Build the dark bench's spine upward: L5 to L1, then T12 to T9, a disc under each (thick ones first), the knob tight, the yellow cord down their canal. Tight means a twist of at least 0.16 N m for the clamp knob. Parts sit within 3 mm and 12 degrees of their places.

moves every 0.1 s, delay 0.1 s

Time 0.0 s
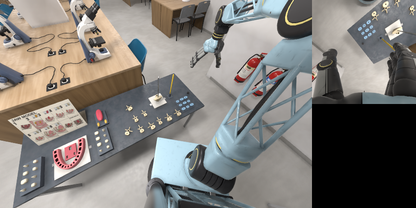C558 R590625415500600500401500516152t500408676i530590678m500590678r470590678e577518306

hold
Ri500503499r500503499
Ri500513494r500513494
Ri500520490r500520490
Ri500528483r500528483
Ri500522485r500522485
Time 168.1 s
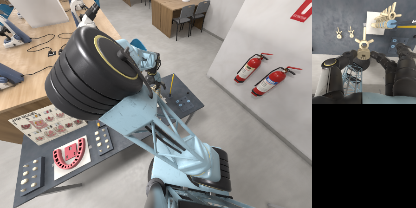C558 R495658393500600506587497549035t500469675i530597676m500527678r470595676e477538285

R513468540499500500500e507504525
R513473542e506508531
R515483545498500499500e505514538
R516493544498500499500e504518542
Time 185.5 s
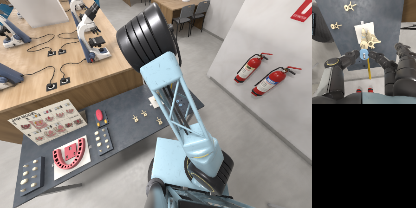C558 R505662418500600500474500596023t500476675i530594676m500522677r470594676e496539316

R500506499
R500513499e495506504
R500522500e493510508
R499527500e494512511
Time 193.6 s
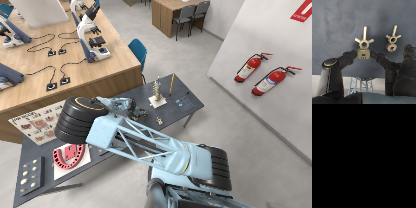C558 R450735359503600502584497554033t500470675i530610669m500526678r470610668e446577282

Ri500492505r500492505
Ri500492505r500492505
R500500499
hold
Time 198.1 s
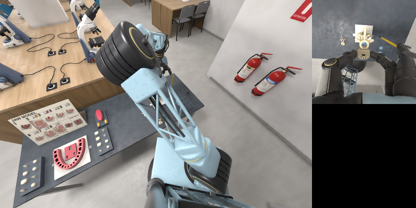C558 R505656419498600505587499550033t500470675i530599675m500526678r470599675e482546310

R500507500
R500506500
R500503500
hold
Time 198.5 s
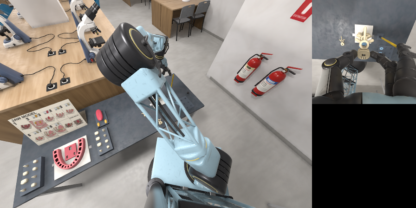C558 R505659419498600505587499550033t500470675i530599675m500526678r470599675e482547311

hold
R500505500
R500512500
R500521500e493510505
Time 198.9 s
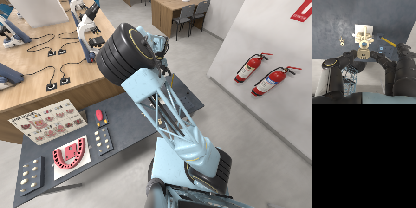C558 R505661419498600505587499550033t500470675i530599675m500526678r470599675e482547312

R500526500501499499500
R500525500
R501520500
R501514500
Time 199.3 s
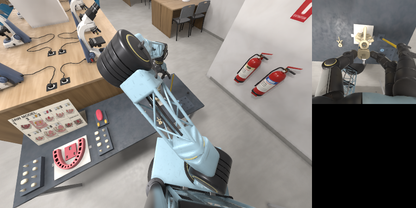C558 R505671419499600505586498550033t500470675i530599675m500526678r470599675e479552315

R500508500
hold
hold
hold
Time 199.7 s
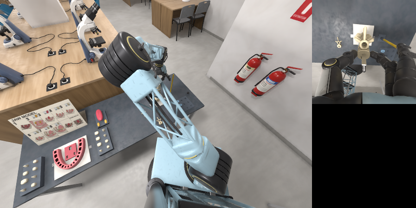C558 R505674419499600506586498550034t500470676i530599675m500526678r470599675e479553316

Rt500507498m500490497
Rt500499500m500499500
Rm500501500
Rt500499500
Rm500501500
Rt500499500
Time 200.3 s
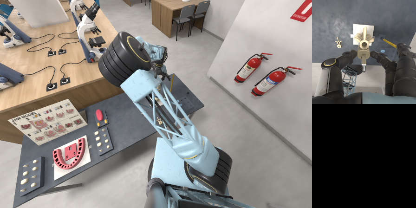C558 R505674419499600506586498550037t500468676i530599675m500528678r470599675e479553315

Rt500495500i500502499m500505500r500502499
Rt500490500i500513492m500509500r500513492
Rt500490500i500519488m500510500r500519488
Rt500494500i500518487r500518487
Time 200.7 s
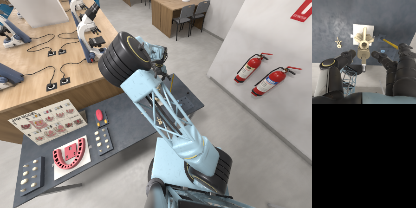C558 R505674419499600506586498550052t500461676i530610669m500536678r470610669e479553315

Ri500512491m500504500r500512491
R500499500i500508493r500508493
R497495504
R495491508500501500500i500502498r500502498
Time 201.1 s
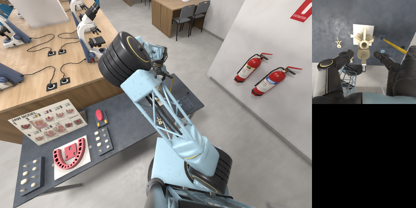C558 R504672421499600506586498550058t500458676i530620661m500539678r470621660e479553316

R499486501500503501500i500505496r500505496
R507484488500505501500i500505496
R517487473501509501500r500503497e501483479
R525497464501513501500e500483476
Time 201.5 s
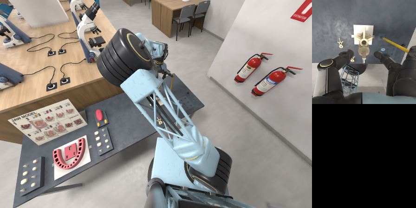C558 R507667416498600507590499543058t500458676i530624657m500539678r470625657e480548311

R531512465501516501500e500489484
R535524471501517500500
R535533481500518500500
R532539489500517500500
